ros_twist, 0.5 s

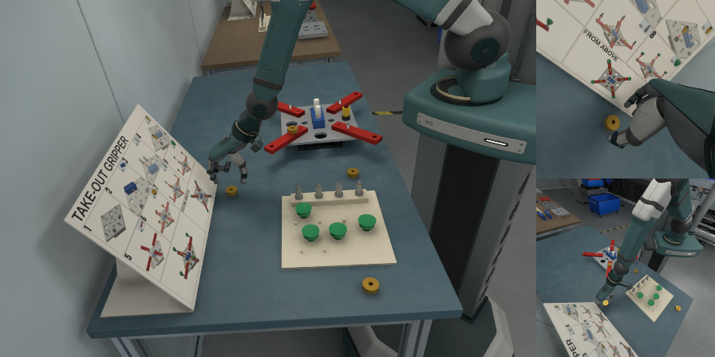R 414 -423 51, -1 1 -100, 62 -78 -1, 38, tips 15 10 124, 15 83 125, 6 43 74. Base. Camera 860 271 642, -52 -62 -59, -71 70 -11

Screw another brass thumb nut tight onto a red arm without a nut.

twist: {linear: {x: 0.000, y: 0.000, z: -0.011}, angular: {x: 0.00, y: 0.00, z: 0.00}}
gripper: {position: 0.037}
thumb: {thumb_x: 0.000, thumb_y: 0.004, thumb_z: 0.000}
index: {index_x: 0.000, index_y: -0.005, index_z: 0.000}
middle: {middle_x: 0.000, middle_y: 0.000, middle_z: 0.000}
cmd_vel: {linear: {x: 0.000, y: 0.000}, angular: {z: 0.000}}
